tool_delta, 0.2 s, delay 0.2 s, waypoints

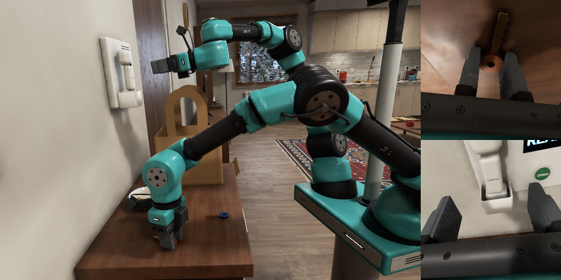R -167 -14 852, -99 13 2, 2 0 100, 84. L -120 415 551, 0 100 0, 42 0 91, 27. Camera 429, -1 27 96, 100 5 0

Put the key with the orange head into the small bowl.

R500500500 L538523463500499500474
